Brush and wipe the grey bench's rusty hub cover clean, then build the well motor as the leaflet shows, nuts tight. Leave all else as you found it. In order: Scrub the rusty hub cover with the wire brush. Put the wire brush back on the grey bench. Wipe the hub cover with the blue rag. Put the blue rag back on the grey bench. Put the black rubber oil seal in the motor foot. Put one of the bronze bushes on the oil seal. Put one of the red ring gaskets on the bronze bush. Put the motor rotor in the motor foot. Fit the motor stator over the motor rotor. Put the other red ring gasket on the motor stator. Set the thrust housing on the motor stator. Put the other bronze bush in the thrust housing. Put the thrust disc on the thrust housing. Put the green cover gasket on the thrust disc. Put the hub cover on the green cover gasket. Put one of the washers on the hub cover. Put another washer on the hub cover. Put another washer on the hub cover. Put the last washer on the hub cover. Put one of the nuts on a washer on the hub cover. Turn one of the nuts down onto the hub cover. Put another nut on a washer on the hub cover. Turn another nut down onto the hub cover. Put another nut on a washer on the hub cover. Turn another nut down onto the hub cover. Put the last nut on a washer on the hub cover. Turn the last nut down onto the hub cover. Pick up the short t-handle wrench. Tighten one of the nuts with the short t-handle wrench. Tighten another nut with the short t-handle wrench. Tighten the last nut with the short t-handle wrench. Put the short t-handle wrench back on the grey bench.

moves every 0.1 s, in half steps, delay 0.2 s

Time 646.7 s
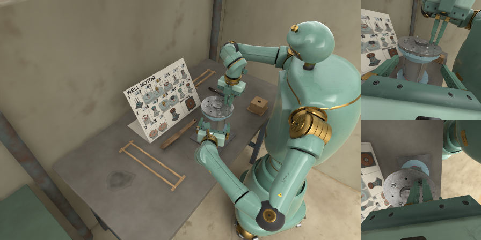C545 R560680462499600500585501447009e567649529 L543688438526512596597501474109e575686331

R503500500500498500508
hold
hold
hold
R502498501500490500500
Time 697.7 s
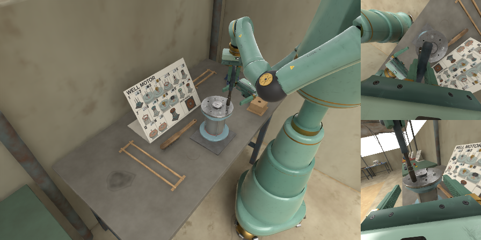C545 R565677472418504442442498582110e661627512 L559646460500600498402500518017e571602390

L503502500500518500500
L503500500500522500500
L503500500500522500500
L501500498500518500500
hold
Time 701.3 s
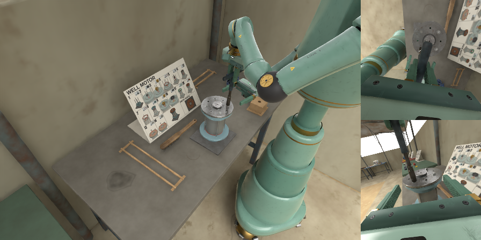C545 R565677472418504442442498582110e661627512 L558646460499600498438501578017e572604390

L503502500498524499500
L501502498500528497500
L501502498500528497500
L504502498500522500500
L504502498500516500500
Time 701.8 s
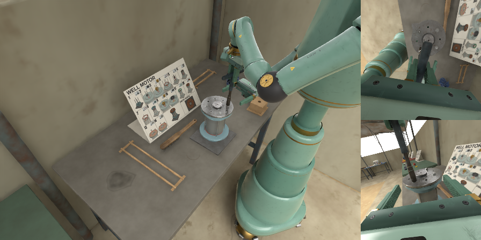C545 R565677472418504442442498582110e661627512 L558646460499600498450501586018e572603390

hold
hold
L501502498498512499500
L501502498500518497500
L501502498498524499500
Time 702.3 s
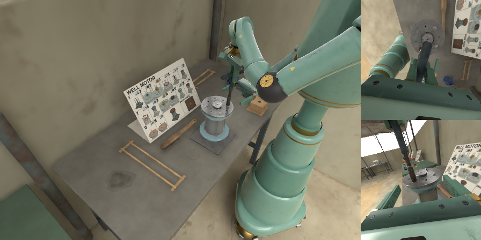C545 R565677472418504442442498582110e661627512 L558646460498600499456500590018e572604390

L503502500498528499500
L503502500498528499500
L503502500500524500500
L502502497500516500500
hold
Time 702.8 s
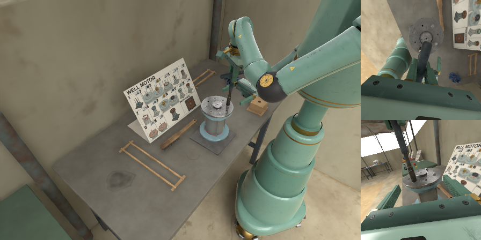C545 R565677472418504442442498582110e661627512 L558646460499600499471501596018e572603390

L503502500498508499500
hold
hold
L501502498500512500500
L503502500500518500500
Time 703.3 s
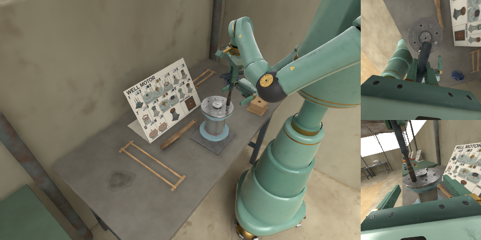C545 R565677472418504442442498582110e661627512 L558646460499600499475501597018e572603390

L504502498498526499500e506506502
L504502498498530499500
L501500498500530500500
L501500498500524500500
L503500500500516500500
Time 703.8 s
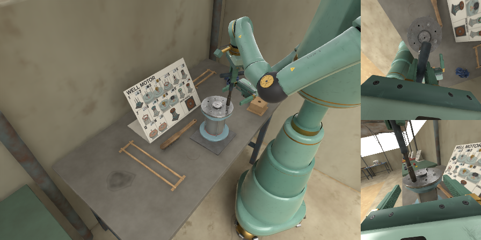C545 R565677472418504442442498582110e661627512 L558646460499600499488501599018e573604390

hold
hold
L503500500500516500500
L503500500500524500500
L503500500500526500500
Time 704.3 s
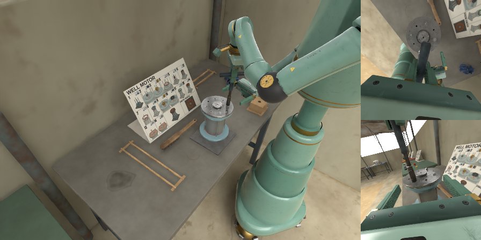C545 R565677472418504442442498582110e661627512 L558646460498600499495501600018e573604390

L501500498500524500500
L501500498500520500500
hold
hold
L504500498500512500500
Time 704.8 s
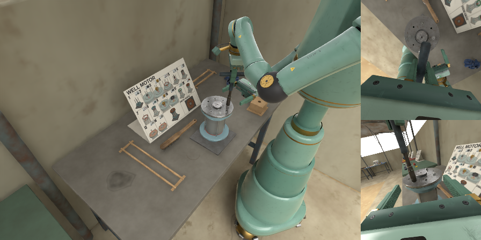C545 R565677472418504442442498582110e661627512 L558646460498600499509501600018e572604390

L504500498500518500500
L503500500500524500500
L501500498500528500500
L501500498500526500500
L501500498500522500500
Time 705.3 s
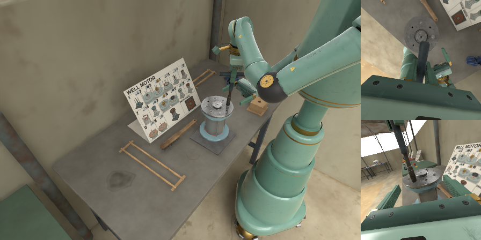C545 R565677472418504442442498582110e661627512 L559646460498600499517501599020e572604390

hold
hold
hold
L501502498500514500500
L501502498500520500500
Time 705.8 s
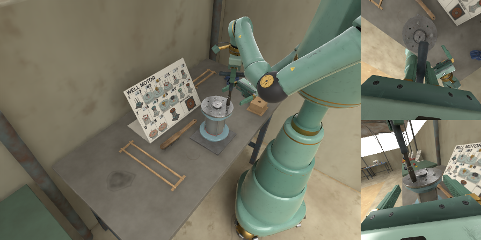C545 R565677472418504442442498582110e661627512 L559646460498600500525501597020e572604390

L501502498500524500500
L501502498500528500500e506506502
L503500500500526500500
L504500498500522500500
L504500498500516500500
